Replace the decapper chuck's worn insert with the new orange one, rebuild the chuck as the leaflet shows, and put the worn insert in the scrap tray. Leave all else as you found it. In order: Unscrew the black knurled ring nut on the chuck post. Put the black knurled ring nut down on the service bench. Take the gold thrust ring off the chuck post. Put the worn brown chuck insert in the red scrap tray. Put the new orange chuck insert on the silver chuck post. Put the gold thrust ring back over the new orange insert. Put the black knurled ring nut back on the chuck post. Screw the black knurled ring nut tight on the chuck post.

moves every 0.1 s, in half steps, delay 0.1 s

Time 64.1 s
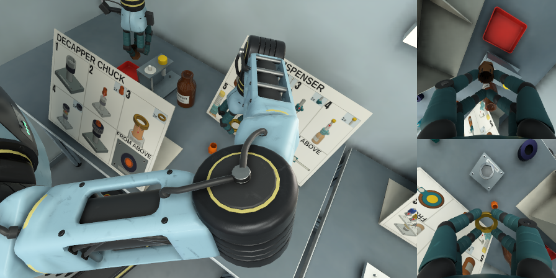C558 R534623336500600500401500487014t519485629i519515629m481515629r481485629e516555262 L457622399501600500514500599018t518516630i519482630m481494626r481505626e383548410

Ri503477489m503478489r503524488 L399562580e405560529
Ri503478489m503478489r503523488 L407580572e414572524
Ri503478489m503478489r503523488 L428598557e444572518
Ri503478489m503478489r503523488 L447610541e467572514
Ri503478489m503478489r503523488 L468600527
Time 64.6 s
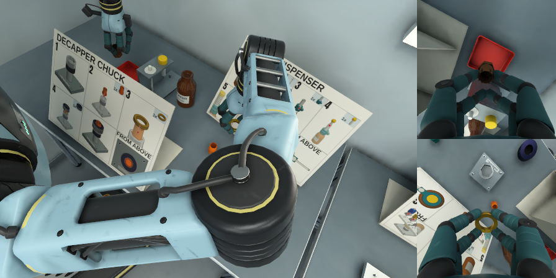C558 R533623336500600500401500487014t519485629i519515629m481515629r481484629e516555262 L440638413500600499514501599018t518516630i519482630m481494626r481505626e366562415

Ri503478489m503478489r503523488 L483582513
Ri503478489m503478489r503523488 L491552504
Ri503478489m503478489r503524488 L496526499
Ri503478489m503478489r503524488
Ri503478489m503478489r503523488
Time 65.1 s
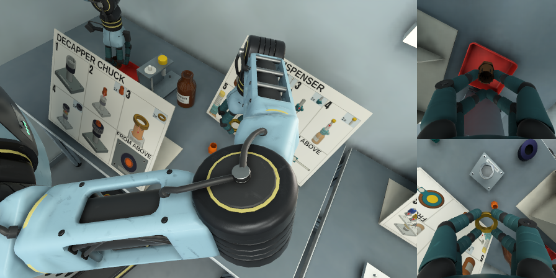C558 R534623336500600500401500487014t519485629i519515629m481515629r481484629e516555262 L438649415500600500514500599018t518516630i519482630m481494626r481505626e366567415

Ri503478489m503478489r503523488
Ri503478489m503478489r503523488
Ri503478489m503478489r503524488
Ri503478489m503478489r503524488
Ri503478489m503478489r503524488 L501500496
Ri503478489m503478489r503523488
Ri503478489m503478489r503523488
Ri503478489m503478489r503524488
Ri503478489m503478489r503524488
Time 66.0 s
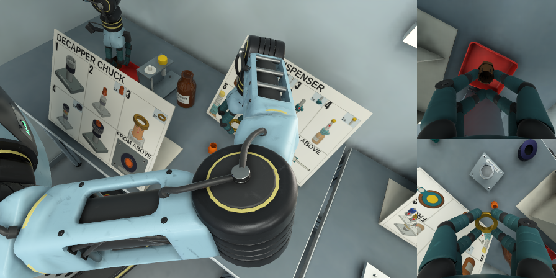C558 R534623336500600500401500487014t519485629i519515629m481515629r481484629e516555262 L438650415500600500514500599018t518516630i519482630m481494626r481505626e367567415

Ri503478489m503478489r503524488
Ri503478489m503478489r503523488
Ri503478489m503478489r503523488 L500504498
Ri503478489m503478489r503524488 L503520496
Ri503478489m503478489r503524488 L507538497
Ri503478489m503478489r503524488 L507554497
Ri503478489m503478489r503524488 L507560497
Ri503478489m503478489r503524488 L502552498
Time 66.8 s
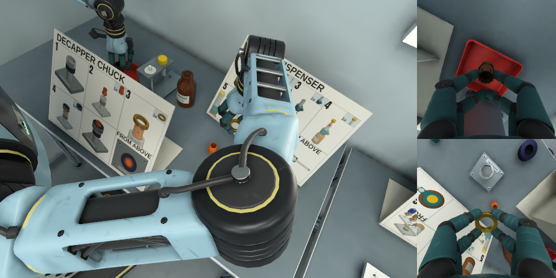C558 R534623336500600500401500487014t519485629i519515629m481515629r481485629e516555262 L440658415500600500514500599018t518516630i519482630m481494626r481505626e370569416

Ri503478489m503478489r503524488 L500538498
Ri503478489m503478489r503524488 L498526498e506522501
Ri503478489m503478489r503524488 L498520498e506524501
Ri503478489m503478489r503524488 Lt501484494i501530485
Ri503478489m503478489r503524488
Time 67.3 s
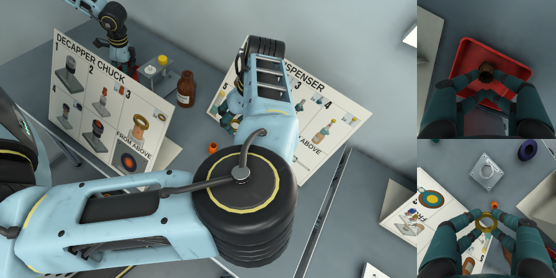C558 R534623336500600500401500487014t519485629i519515629m481515629r481485629e516555262 L440664415500600500514500599018t518517630i519482630m481494626r481505626e372573416

Ri503478489m503478489r503524488
Ri503478489m503478489r503524488 L498500498
Ri503478489m503478489r503524488
Ri503478489m503478489r503524488 Lt500484494i501526487m500512494r500488494
Ri503478489m503478489r503524488 Lt500493497i500512495m500506497r500494497
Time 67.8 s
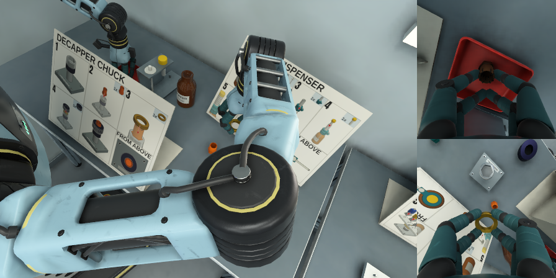C558 R534623336500600500401500487014t519485629i519515629m481515629r481485629e516555262 L440664415500600500514500599018t519517630i519483630m481494626r481505626e372574416

Ri503478489m503478489r503524488 L500498498t500501500i500499500m500499500r500501500
Ri503478489m503478489r503524488 L500496498t500503500i500497500m500497500r500503500
Ri503478489m503478490r503524488 L500494500t500504500i500496500m500496500r500504500
Ri503478489m503478490r503524488 L500474500t500509500i500491500m500487502r500513502
Ri503478489m503478489r503524488 L498450500m500485503r500515503
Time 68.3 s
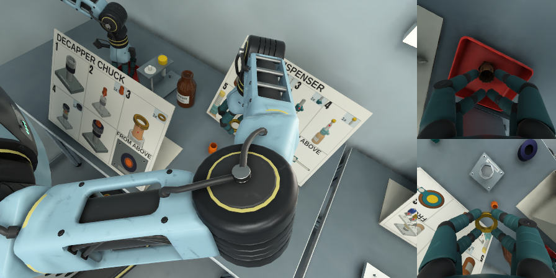C558 R534623336500600500401500487014t519485629i519515629m481515630r481485629e516555262 L440663415500600500514500599028t519522631i519478631m481489627r481510627e372573416

Ri503478489m503478489r503523488 L498414498t500505501i500495501m500485504r500515504
Ri503478489m503478489r503523488 L501386494m500490503r500510503
Ri503478489m503478489r503523488 L508366491500496500500m500494502r500507502
Ri503478489m503478489r503523488 L515360487500492502500e493454495
Ri503478489m503478489r503523488 L529368475500482502500e520450494
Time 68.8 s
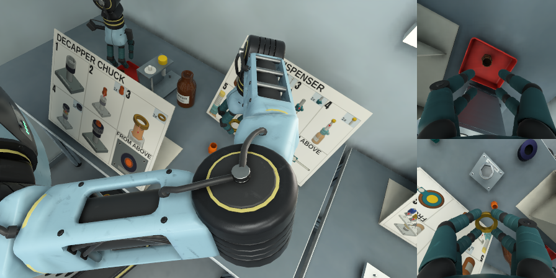C558 R533623336500600500401500487014t519485629i519515629m481515630r481485629e516555262 L441641414501600500512500599038t519527631i519473631m481474631r481526631e366567415

Ri503478489m503478489r503523488 L544382462500472502500m500498500
Ri503478489m503478489r503523488 L557408448500462502500
Ri503478489m503477489r503523488 L561436438500458502500m500499500
Ri503478489m503477489r503523488 L556462444498462500500
Ri503478489m503478489r503523488 L543476455498470500500
